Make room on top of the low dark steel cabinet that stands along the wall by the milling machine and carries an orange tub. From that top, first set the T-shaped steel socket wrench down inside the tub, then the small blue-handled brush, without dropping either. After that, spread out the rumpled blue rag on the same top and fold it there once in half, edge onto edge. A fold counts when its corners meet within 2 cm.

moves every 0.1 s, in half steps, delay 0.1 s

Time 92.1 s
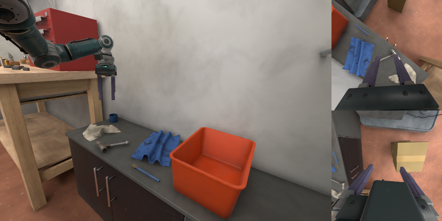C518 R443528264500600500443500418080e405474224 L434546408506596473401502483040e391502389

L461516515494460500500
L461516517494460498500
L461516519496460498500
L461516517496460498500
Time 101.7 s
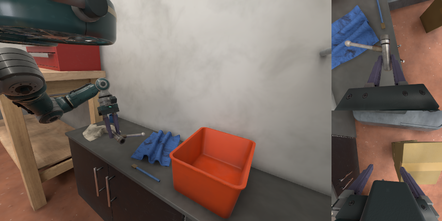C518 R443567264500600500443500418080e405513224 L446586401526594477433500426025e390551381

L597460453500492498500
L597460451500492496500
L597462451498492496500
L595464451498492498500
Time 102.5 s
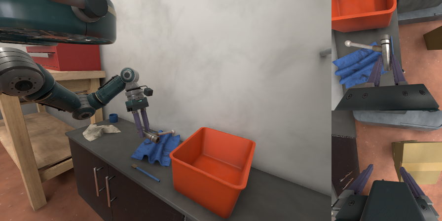C518 R443567264500600500443500418080e405513224 L484573381528594480442500418025e419548387

L601472451498492496500
L601478451498490496500
L601486449500490496500
L597490451500492496500e566436493
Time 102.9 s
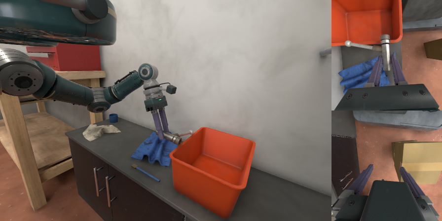C518 R442567264500600500443500418080e405513224 L503569371529594482447499415025e435540387

L579494460500494496500e552442492
L564494470500494496500e542442493
L558496470e536440492
L552496474500496496500e535444488
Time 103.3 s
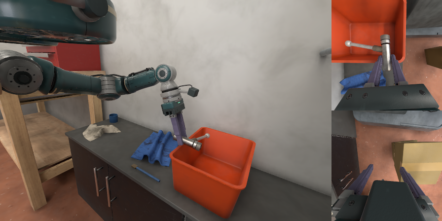C518 R442567264500600500443500418080e405513224 L517568363529594483451500413025e447528385

L545496485500496496500e531468482
L539494489498496496500e530500474
L539496487498496496500e532520466
L537496483
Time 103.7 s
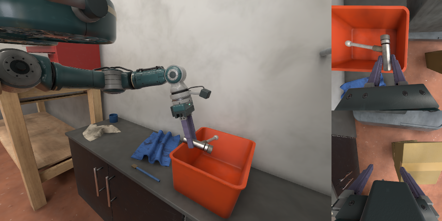C518 R442567264500600500443500418080e405513224 L525568360530594484453500412025e453522382

L537496481
L545494479500496498500
L553496476500494498500
L541494479
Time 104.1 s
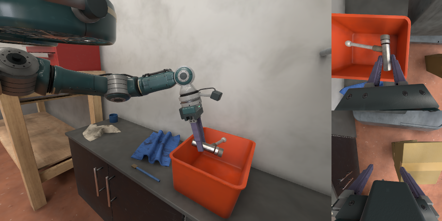C518 R442567264500600500443500418080e405513224 L532569356530594484456499410025e460526373

L523494488
hold
hold
hold
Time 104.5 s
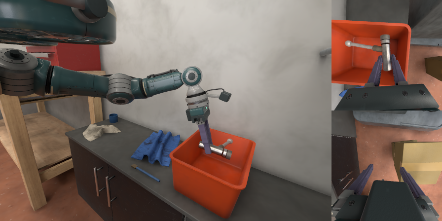C518 R442567264500600500443500418080e405513224 L536569353531594485456500410025e464525366

hold
hold
L502496502502500498500
L504494504
hold
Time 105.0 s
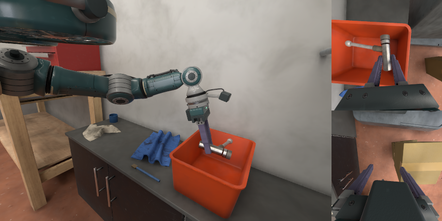C518 R442567264500600500443500418080e405513224 L536569354531594485456500410025e464525366

hold
hold
R502502500 L504500500
R502514500e500514500 L504510500e502514498
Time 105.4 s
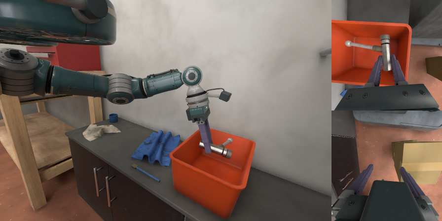C518 R442567264500600500443500418080e405513224 L537568354531594485456500410025e464525366

R502530500e500530500 L502526500e502532498
R500548502e500546498 L500544500e500544500
R500546502e500542500 L502544502e500538502
R500538500e500536500 L502534502e502534502
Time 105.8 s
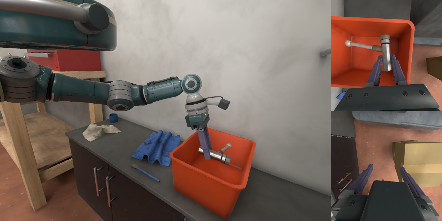C518 R442574264500600500443500418080e405518224 L537575354531594485456500410025e464530365

R504532500e500532500 L504526502e500532502
R504532500e500532500 L504528500e502534502
R502536502e500536500 L502532500e502536502
R500532502e500534500 L502530502e500536504
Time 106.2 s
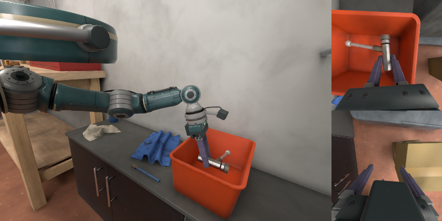C518 R443581264500600500443500418080e404525224 L537582354531594485456500410025e464537365

R500520502e500528500 L502516502e502526502
Le502514502
R504500500
hold
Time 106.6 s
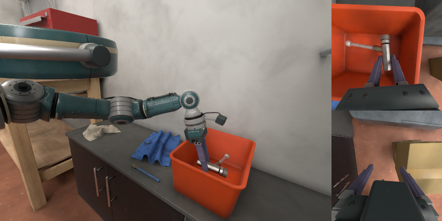C518 R442584264500600500443500418080e405531224 L537586354531594485456500410025e464543365

hold
hold
L504524502
L508552503
L508578505500500500500
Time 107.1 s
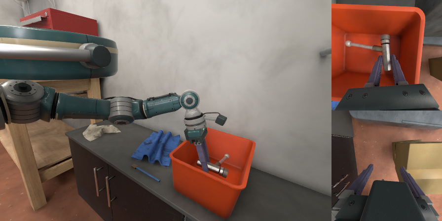C518 R443584264500600500443500418080e405531224 L537587354532594485456500410025e464543365

L510582505
L510574505
L508556503
L506536504
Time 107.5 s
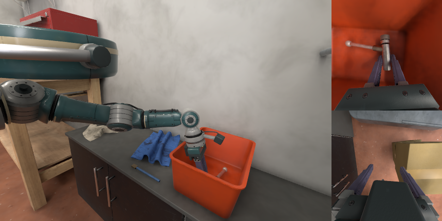C518 R442584264500600500443500418080e405531224 L538603354531594485456500410025e464548362

L502524502
L500514500
L500506500498500504500
hold
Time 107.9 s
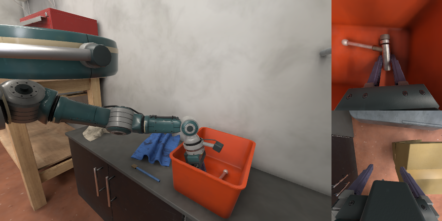C518 R443584264500600500443500418080e405531224 L539609355532593485456501410025e464550360

hold
hold
L500498500500500500500
hold
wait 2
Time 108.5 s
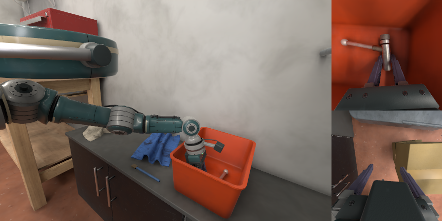C518 R443584264500600500443500418080e405531224 L539609355531594485456500410025e465548359

L500500500500500500515
L498502500
hold
hold
hold
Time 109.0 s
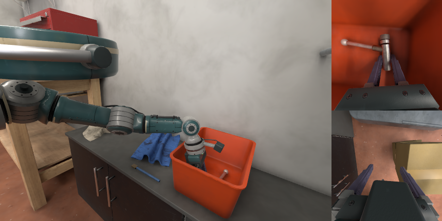C518 R443584264500600500443500418080e405531224 L539609355531594485457500410030e465549359

hold
L500490498
L498460498
L496426500
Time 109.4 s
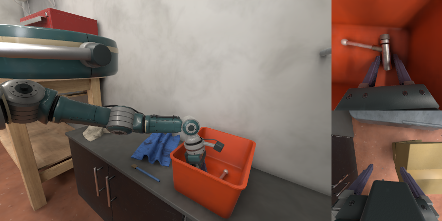C518 R443584264500600500443500418080e405531224 L539608355531594485457500410040e465549359

L496398500500500502500
L496388500
R500500500 L494384498
L488392501498504500500
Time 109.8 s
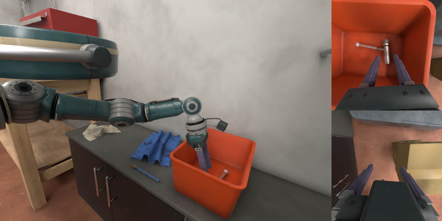C518 R443584264500600500443500418080e405531224 L538588355531594485457500410040e465544363

L480414503500510500500
L476442504500520500500
L478470502500530500500
L482488501498538500500
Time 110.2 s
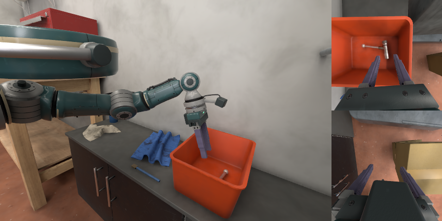C518 R443584264500600500443500418080e405531224 L535572355530594482449500414040e465537365

L482496501498542500500
L478500502498542500500
L476500502498540500500
L474500504500540500500
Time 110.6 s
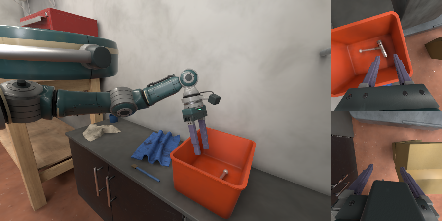C518 R443584264500600500443500418080e405531224 L531571356524594474427500432040e465535366

L470500504500540500500
L468500504498540500500
L466500504498540500500
L466500504498540500500
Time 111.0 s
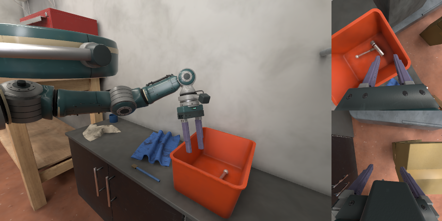C518 R443584264500600500443500418080e405531224 L525571356516593467411499455040e464535368

L464500504500540500500
L462500505498540500500
L462500505498540500500
L464500506500540500500
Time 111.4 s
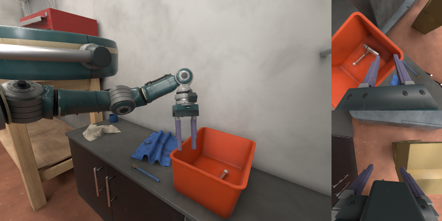C518 R443584264500600500443500418080e405531224 L518571357507593463402499481040e463535370

L470498508504540500500
L475498510510538499500
L479498509514538497500
L481500511516538497500
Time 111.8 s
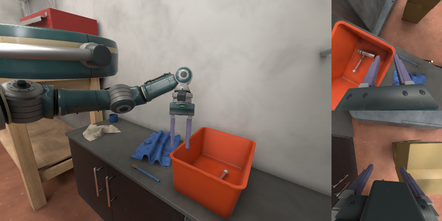C518 R443584264500600500443500418080e405531224 L512571359498594467400500508040e462534371

L483500511514538497500
L483498511514538497500
L483498511516536495500
L481498511516536495500
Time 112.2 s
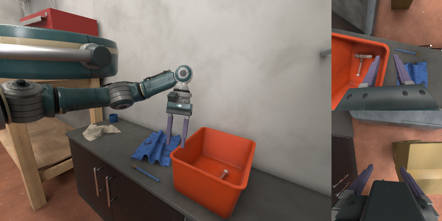C518 R443584264500600500443500418080e405531224 L509570361493597478406501534040e461532373

L479500513514538497500
L479498511508538497500
L477498512504538498500
L475498510504540498500e483492521
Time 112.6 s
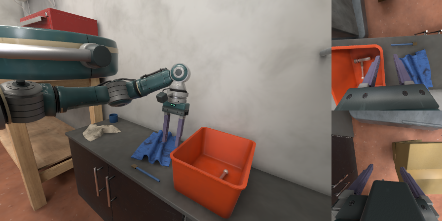C518 R443584264500600500443500418080e405531224 L505570364492599488418500557040e459531377

L475498510502540500500e481490521
L476500508502540500500
L479502509502540498500
L476504508502540498500
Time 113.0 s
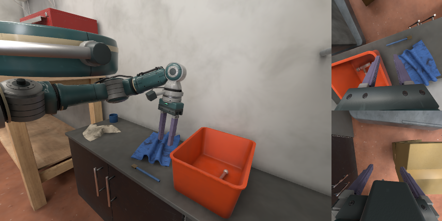C518 R443584264500600500443500418080e405530224 L500570366490599492436500577040e455529381

L474506508500540500500
L474508508500540500500
L475512510500540500500e477494518
L475514510500540500500e477496520
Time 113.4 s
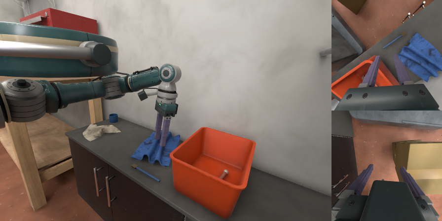C518 R443584264500600500443500418080e405530224 L495571368490599496460500592040e451527385

L475518510500542502500e479496517
L476516508498540500500e479494517
L478518507498540502500
L478520505500540502500
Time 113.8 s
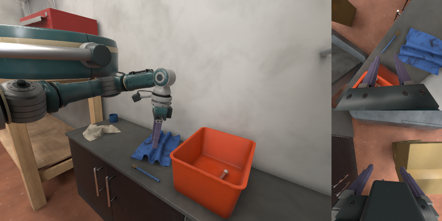C518 R443584264500600500443500418080e405531224 L490575369489599498487500599040e446526388

L478522507502540506500
L476524508503538512500
L473528510505536518500
L471530510505534520500
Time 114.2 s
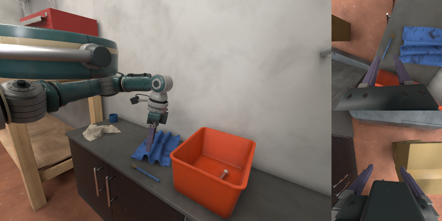C518 R443584264500600500443500418080e405531224 L486579371483599503514499599040e444526389

L471534512507534520500
L471534512507534520500
L471534512507534520500
L473534512507534522500
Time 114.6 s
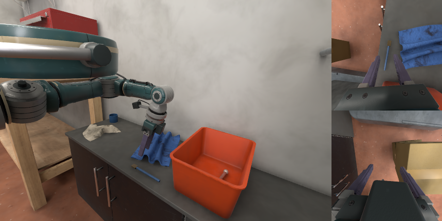C518 R443584264500600500443500418080e405531224 L480586373472595513537498593040e446527388

L475532512507534522500
L480526507505528518500
L488516505503518510500
hold
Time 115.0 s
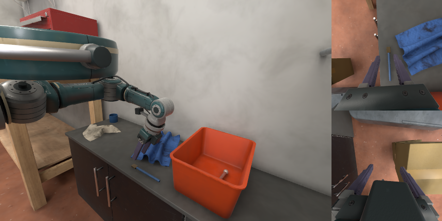C518 R443584264500600500443500418080e405531224 L475592375464590524556500583040e448529387

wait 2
L500500500
L500502500500500500487
L502524504500498500500
L506554506
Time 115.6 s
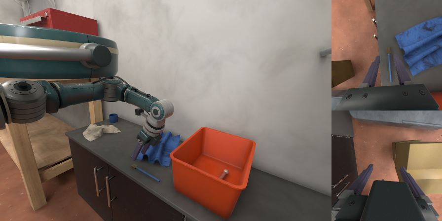C518 R443584264500600500443500418080e405531224 L475592375464590525557501582040e449529386

L508570505502496498500
L506570504
L502556502
L500540500
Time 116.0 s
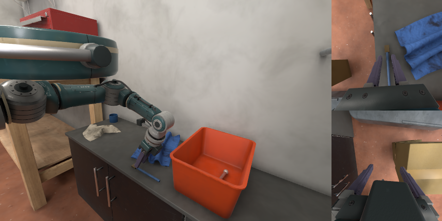C518 R443584264500600500443500418080e405531224 L476604376463590525556500583027e451532385

L500522500
hold
hold
hold
